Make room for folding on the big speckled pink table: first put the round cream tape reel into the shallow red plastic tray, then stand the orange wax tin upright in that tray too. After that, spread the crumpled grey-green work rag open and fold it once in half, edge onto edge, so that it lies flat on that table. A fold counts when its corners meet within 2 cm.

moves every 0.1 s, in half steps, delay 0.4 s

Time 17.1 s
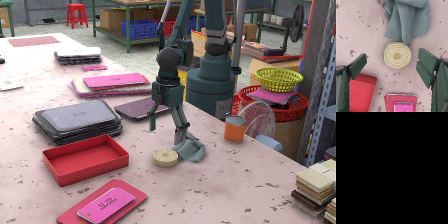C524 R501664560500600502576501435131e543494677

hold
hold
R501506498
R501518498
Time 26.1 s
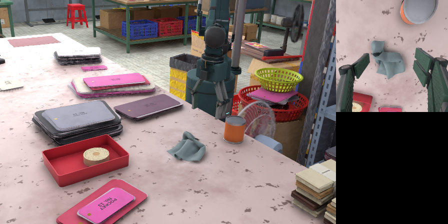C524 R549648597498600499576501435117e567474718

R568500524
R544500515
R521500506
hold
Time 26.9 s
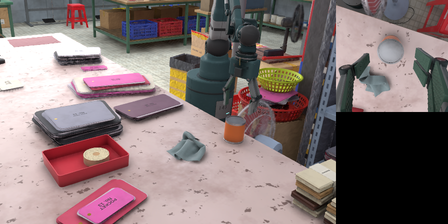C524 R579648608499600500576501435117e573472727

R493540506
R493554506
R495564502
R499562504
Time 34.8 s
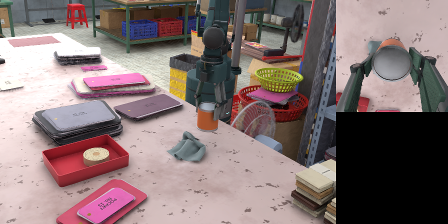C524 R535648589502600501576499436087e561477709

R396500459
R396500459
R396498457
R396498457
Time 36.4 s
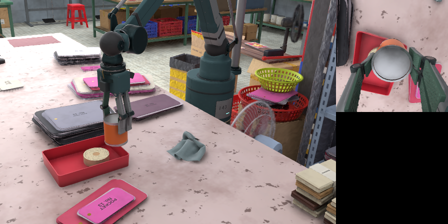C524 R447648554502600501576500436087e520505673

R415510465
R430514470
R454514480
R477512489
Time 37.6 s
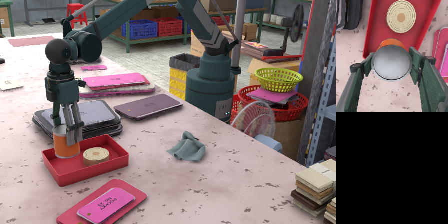C524 R410652539500600500576500435087e501526661

R500556500
R500558500
R500548500
R502530501
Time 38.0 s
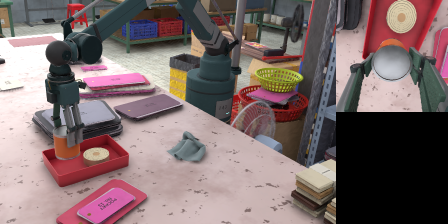C524 R410655539500600500576500435087e500528660

R501514503
R500508500500500500520
hold
hold
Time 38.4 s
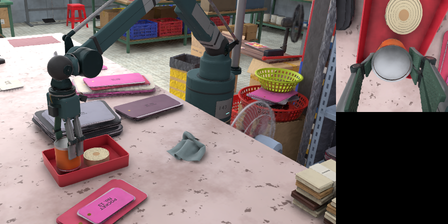C524 R410667539500600500576500435087e498532657

hold
hold
hold
hold
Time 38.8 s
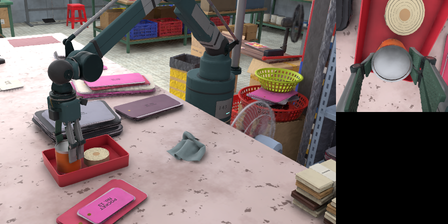C524 R410669539500600500576500435087e498533657

hold
R500486500
R500470500
R499448502
R503432503
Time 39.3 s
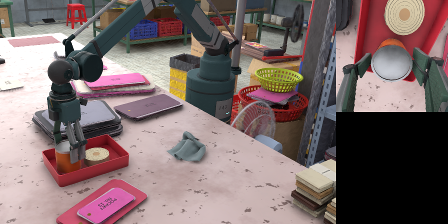C524 R410669539500600500576500435107e498533657

R516424508
R532430512500500500492
R556446522500498500500
R576466530500496500480
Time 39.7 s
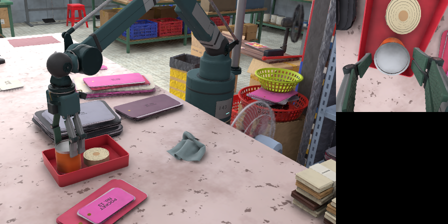C524 R410656540500600500576500435107e500529659

R591488536500492500500
R596504540501488498470
R598516540503486499500
R601524539503484497488
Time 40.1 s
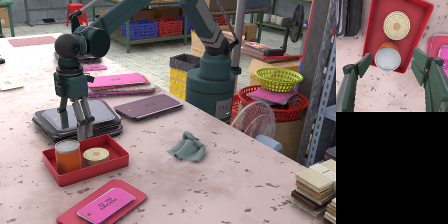C524 R421646544500600500577500436105e509516666

R601526537503482497500
R599526539503482497488
R601526537503482497500
R599528539503482497488
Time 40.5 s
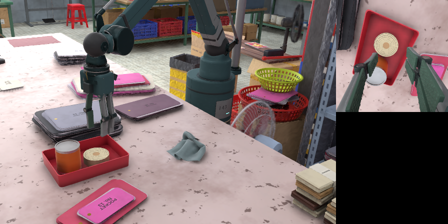C524 R443649553499600499583500445064e520504674

R601528539503482497500
R601526539503482497490
R599526539503482497500
R597528538502482494500
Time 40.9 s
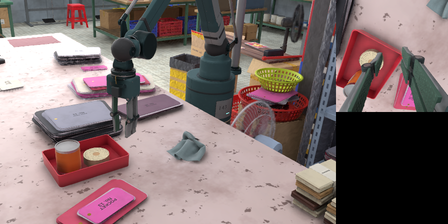C524 R464655561498600499590501457040e530497679

R591530536502484494500
R584532533503488497500
R571536528503494497500
R558536523
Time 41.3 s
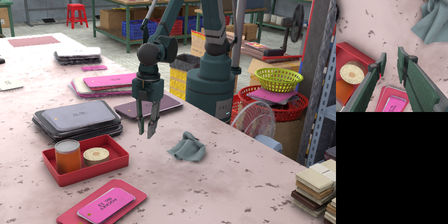C524 R486661570498600499595501469030e539492684

R539528515501498496500
R524518509
R510510506
hold
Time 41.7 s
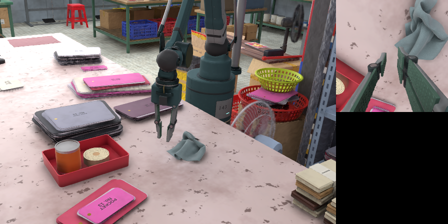C524 R503669576499600499597501475030e544490684

hold
R501500498
hold
hold
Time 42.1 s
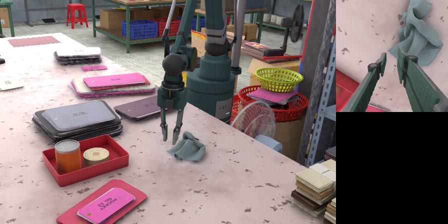C524 R505671577499600499597500475030e545490683

R500508500
R500518500
R500532500
R502538501
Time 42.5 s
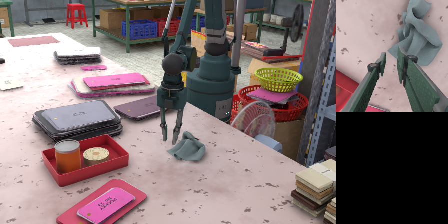C524 R505671577500600500597500475030e545491683

R500534500
R499522502
R500512500
hold
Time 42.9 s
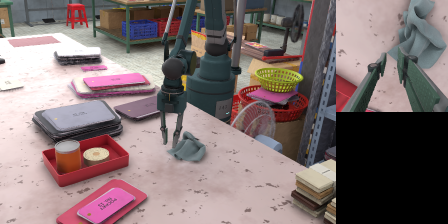C524 R505677577500600500597500475030e543493679

hold
hold
R500504500
R500508500
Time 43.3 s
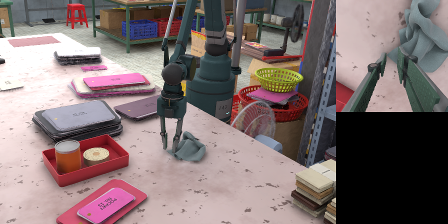C524 R505680577500600500597500475030e542495677

R500510500
R500510500
R500510500
R500510500
R500510500
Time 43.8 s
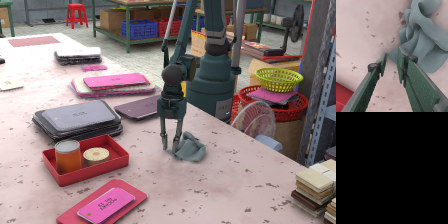C524 R505682577500600500597500475030e542495676

R500510500
R500500500
hold
hold
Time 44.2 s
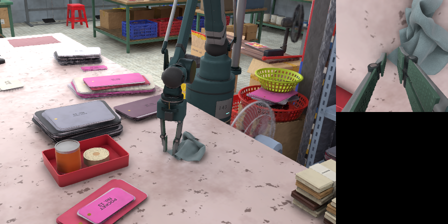C524 R505683577500600500597500475030e541496675

hold
hold
hold
R498504499
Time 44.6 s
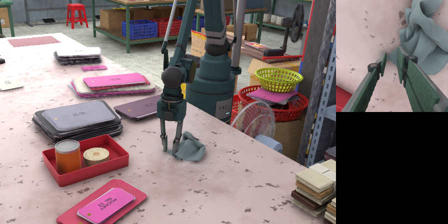C524 R505683577500600500597500475030e542496675

R498508499500500500490
R498508499500500500490
R498508499499500502490
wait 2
R498506499499500502490
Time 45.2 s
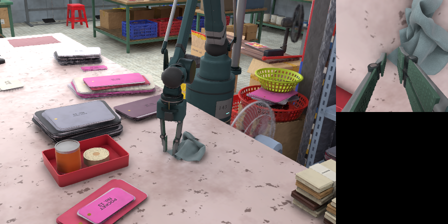C524 R505683577501600500597499475030e541496674

R498506499499500502490
R498506499499500502493
R498506499500500500495
hold
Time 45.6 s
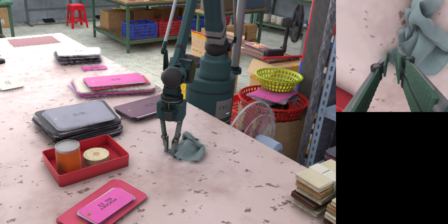C524 R505684577501600500597499475020e541497674

hold
hold
R500504500
hold
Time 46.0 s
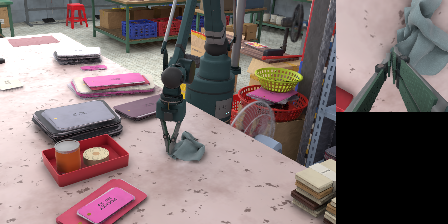C524 R505684577501600500597499475003e541497674

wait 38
R500498500
R502490501
R506478500
R510466502
R514452503
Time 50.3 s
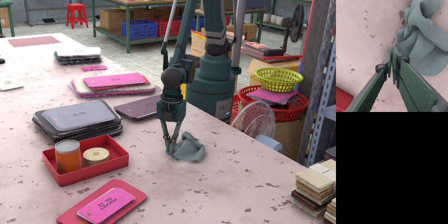C524 R505684577501600500597499475003e541497674

R517440505
R524428505
R530418505
R534412507
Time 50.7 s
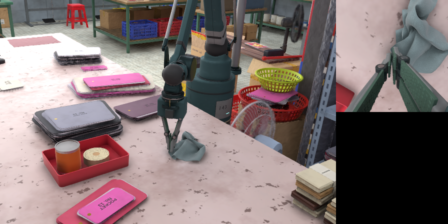C524 R507678577500600500597500475003e544493679

R534408507
R534406507500502500500
R534404507500504500500
R532402506500508500500
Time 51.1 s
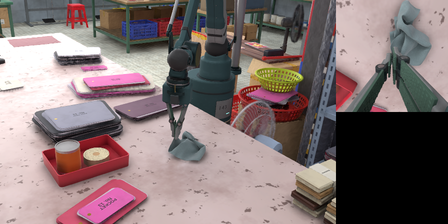C524 R512661579500600500597500475003e551485692

R528404506498514499500
R524402505498522499500
R519400505500528500500
R518400503500532500500
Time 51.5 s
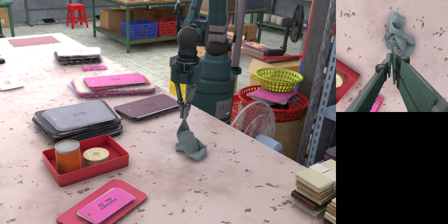C524 R520637580500600501596501472003e558478707

R516400504498536499500
R517402505499534497500
R521404506501530498500
R529410507500526500500
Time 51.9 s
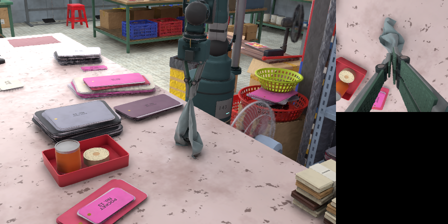C524 R524618581499600500590501456003e562474721

R536416512500520500500
R544426515500516500500
R551438518500514500500
R560452521500516500500
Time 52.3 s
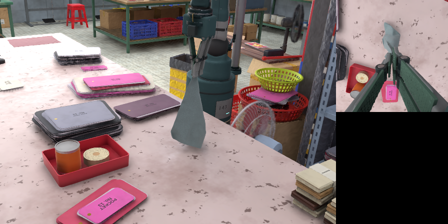C524 R529596582500600500577501436003e566472731

R564466523499518497500
R570480525499522497500
R570488525501526498500
R572496526501530498500
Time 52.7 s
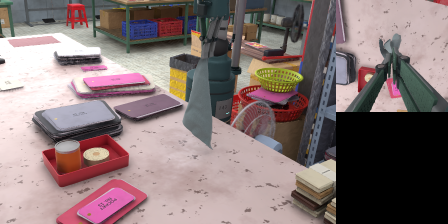C524 R539581586499600500568501426003e569470741

R572500526501532498500
R570500525501530496500
R564500523501528496500
R555500519501524496500
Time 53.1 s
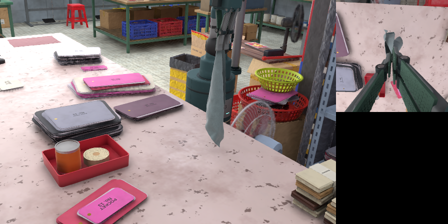C524 R556577592498600500551501414003e571470749

R545500516501520498500
R530500512501514498500
R519500507500508496500
R508502501
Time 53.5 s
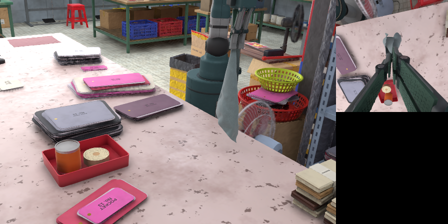C524 R569577596498600500533501406002e571470755

hold
R500500500
hold
hold
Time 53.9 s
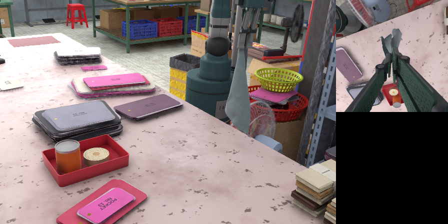C524 R575577599500600500524500403002e571470757

hold
hold
hold
hold
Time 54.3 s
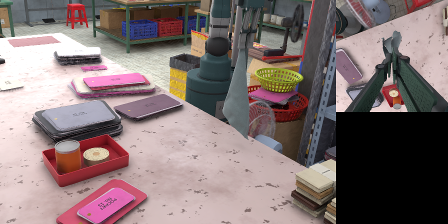C524 R575577599500600500524500403002e571470757

hold
hold
hold
hold
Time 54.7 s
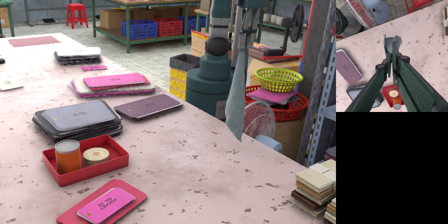C524 R575577599500600500524500403002e571470756

hold
hold
hold
hold
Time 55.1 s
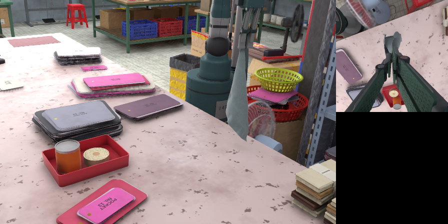C524 R575577599500600500524500403002e571470756

hold
hold
hold
hold
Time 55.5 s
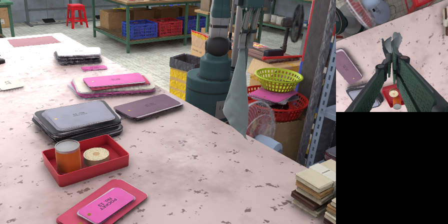C524 R575577599500600500524500403002e571470756

hold
hold
hold
hold
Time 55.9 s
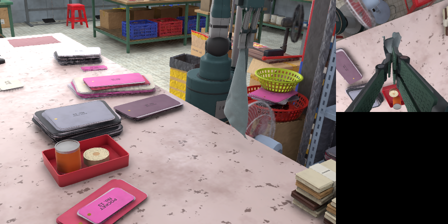C524 R575577599500600500524500403002e571470756

hold
hold
hold
hold
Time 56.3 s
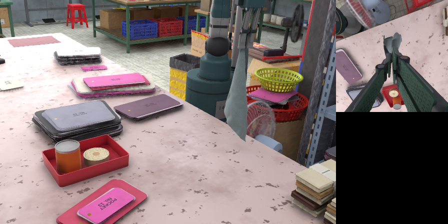C524 R575577599500600500524500403002e571470756

hold
hold
hold
hold
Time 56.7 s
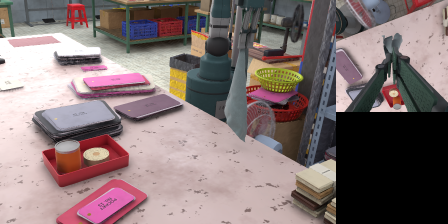C524 R575577599500600500524500403002e571470756

hold
hold
hold
hold
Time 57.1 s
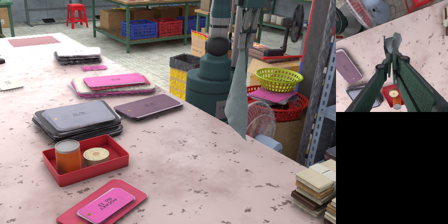C524 R575577599500600500524500403002e571470756

hold
hold
hold
hold
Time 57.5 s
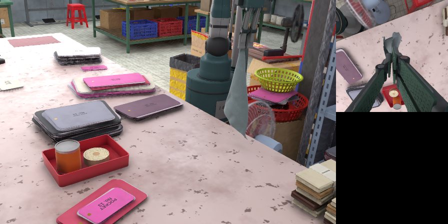C524 R575577599500600500524500403002e571470756

hold
R490502498
R475508497
R458512492
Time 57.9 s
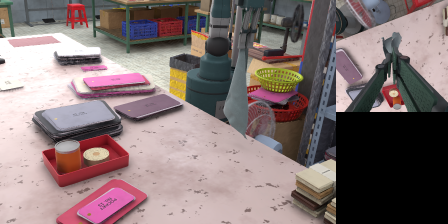C524 R575577599500600500524500403002e571470756

R443516491
R433524489
R431532490
R427542489
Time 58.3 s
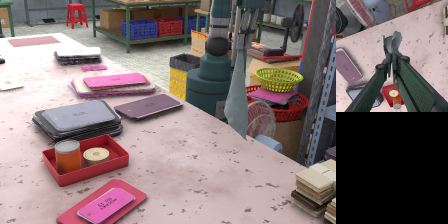C524 R571578598500600500524500403002e571470755

R425550488
R423556487
R425556490
R427562489
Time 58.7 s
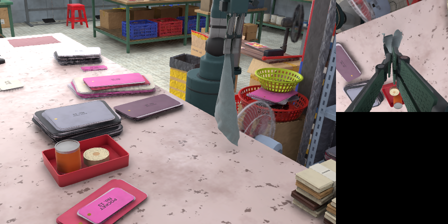C524 R555585595502600500524500403002e571470750

R429570489
R430574488
R432574488
R433576491
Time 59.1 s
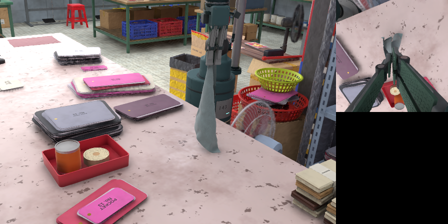C524 R540597593502600500524500403002e568471741

R431578490
R433578489
R435578490
R435578490
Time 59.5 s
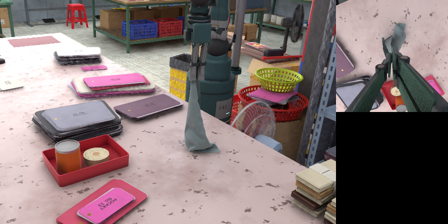C524 R525613591502600500524500403003e563472728

R435580490
R437580490
R437578490
R440574489
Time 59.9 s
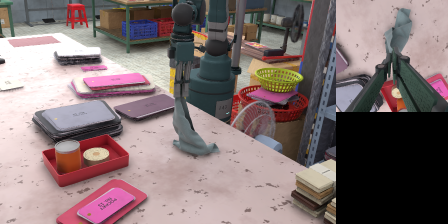C524 R510631589501600500524500403003e556476714

R443572491
R447570492
R449568493
R452568492
